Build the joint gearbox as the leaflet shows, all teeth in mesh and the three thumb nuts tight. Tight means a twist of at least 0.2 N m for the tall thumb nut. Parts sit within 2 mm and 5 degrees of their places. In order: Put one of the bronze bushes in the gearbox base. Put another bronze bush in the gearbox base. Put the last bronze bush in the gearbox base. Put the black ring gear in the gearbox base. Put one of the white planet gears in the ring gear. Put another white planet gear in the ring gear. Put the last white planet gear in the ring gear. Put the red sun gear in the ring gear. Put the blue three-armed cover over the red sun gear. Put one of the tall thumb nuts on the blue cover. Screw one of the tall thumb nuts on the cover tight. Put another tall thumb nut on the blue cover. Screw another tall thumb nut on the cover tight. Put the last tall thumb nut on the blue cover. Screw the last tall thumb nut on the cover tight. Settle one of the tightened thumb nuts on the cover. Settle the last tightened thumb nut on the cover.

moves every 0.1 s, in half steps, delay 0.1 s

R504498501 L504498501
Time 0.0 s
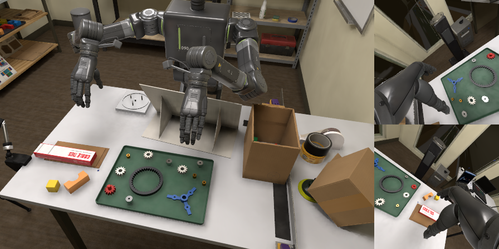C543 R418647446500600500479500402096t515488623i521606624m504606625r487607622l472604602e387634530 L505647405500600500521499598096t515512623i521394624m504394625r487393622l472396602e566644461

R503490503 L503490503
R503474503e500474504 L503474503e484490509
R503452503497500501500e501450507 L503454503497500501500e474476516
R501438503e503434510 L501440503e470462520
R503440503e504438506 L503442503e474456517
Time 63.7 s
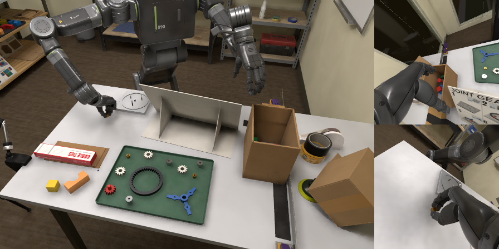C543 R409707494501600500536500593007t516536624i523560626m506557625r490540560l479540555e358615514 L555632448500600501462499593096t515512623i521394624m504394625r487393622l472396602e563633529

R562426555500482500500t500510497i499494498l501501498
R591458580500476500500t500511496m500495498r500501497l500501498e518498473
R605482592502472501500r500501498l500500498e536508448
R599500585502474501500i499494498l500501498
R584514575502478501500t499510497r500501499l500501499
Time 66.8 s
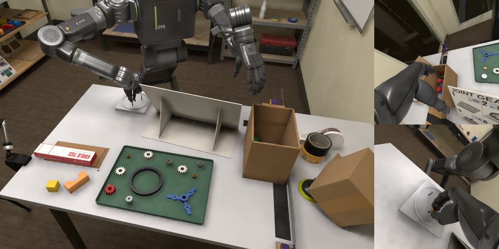C543 R436705518501600500512500599006t515537624i523560625m506556625r490543556l478542551e370621500 L555632448500600501462499593096t515512623i521394624m504394625r487393622l472396602e563633529

R501508503
R501510503
R501510503
R501508503
R501508503
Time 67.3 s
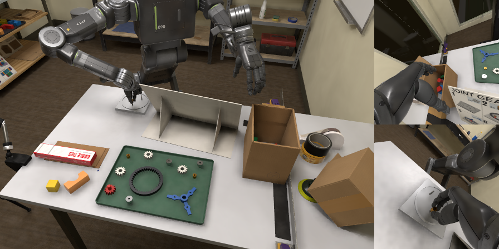C543 R436708518501600500512500599006t515537624i523560625m506556625r490543556l478542551e371622500 L555632448500600501462499593096t515512623i521394624m504394625r487393622l472396602e563633529

R501510503
R501510503
R501510503
R501508503
R501510503
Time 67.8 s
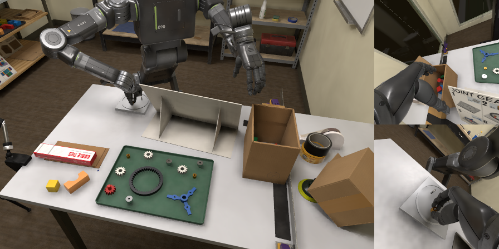C543 R436710518500600500512500599006t515537624i523559625m506556625r490543556l478542551e371623499 L555632448500600501462499593096t515512623i521394624m504394625r487393622l472396602e563633529

R501510503
hold
hold
hold
Rt501509498i500496499m500496499
R501496503t500503499i500499499m500499499
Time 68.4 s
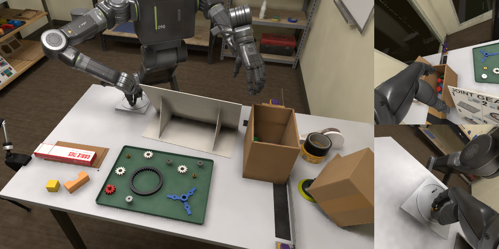C543 R436712518501600500512500599006t515536624i523559625m506556625r490543556l478542551e372624499 L555632448500600501462499593096t515512623i521394624m504394625r487393622l472396602e563633529

R501494503t500499500i500501500m500501500
R499490502500502500500i499502500
R499476502t500499500i500502500m500502500
R501460496500504500500t500498500i500502500m500503500
R506444470500514500500t500494500i500505500m500507500r500499501l500499501
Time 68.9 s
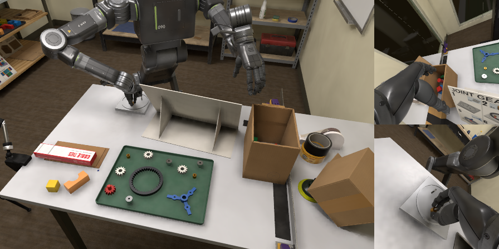C543 R436709518501600500513500599011t515534625i523562625m506558625r490543556l478542551e370622500 L555632448500600501462499593096t515512623i521394624m504394625r487393622l472396602e563633529

R509438435500528500500t500493500i500506500m500508500r500499502l500500503
R511452397500540500500i500504500r500500505l500499504
R512470373500548500500t500497500r500499504
R512488363500552500500r500499506l501497504e514492486
R514496359500556500500l501498503e522496479
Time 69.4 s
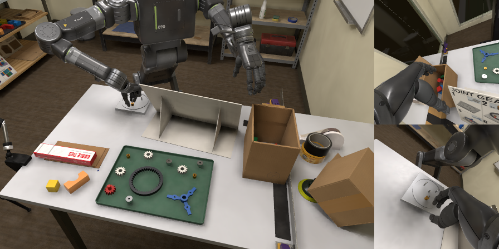C543 R438699498501600500539499592025t515527624i523567625m506567625r490541561l478540555e369618501 L555632448500600501462499593096t515512623i521394624m504394625r487393622l472396602e563633529

R514498359499554502500r500499504l501499503e528500473
R514500359499554502500r500500502e533508470
R514496357497554501500e539508468
R513498361498554499500r500500501l500500501e543510468
R514502359498554499500e551514464
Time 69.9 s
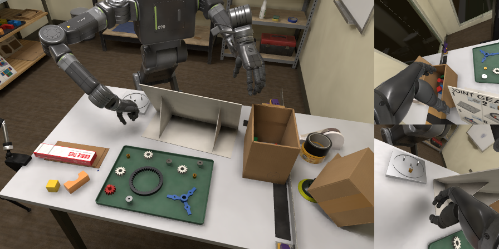C543 R441699464500600501575499566025t515526625i523567625m506567625r490540566l479539559e377619494 L555632448500600501462499593096t515512623i521394624m504394625r487393622l472396602e563633529

R514506363497554501500e560520464
R513518382497546501500e563524467
R511528409497538501500
R506534447497524501500
R503530475
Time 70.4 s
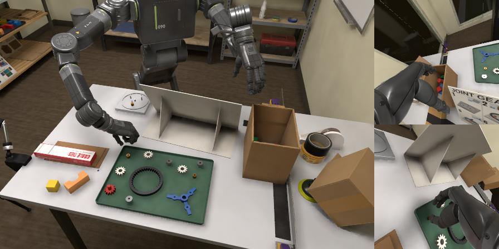C543 R444703435501600501594499533026t515526625i523567625m506567625r490540566l479539560e391625486 L555632448500600501462499593096t515512623i521394624m504394625r487393622l472396602e563633530

R501522496
R501512503
hold
R501500503
hold
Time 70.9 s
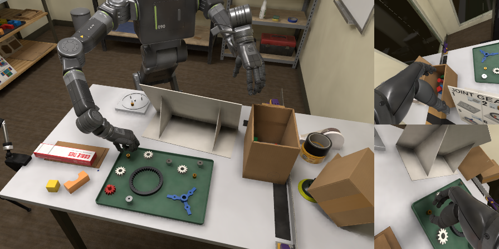C543 R444707433500600500595500531026t515526625i523567625m506567625r490540566l479539560e392627486 L555632448500600501462499593096t515512623i521394624m504394625r487393622l472396602e563633530

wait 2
R501508503
R502520501
R504530501
R504530501
R503526503
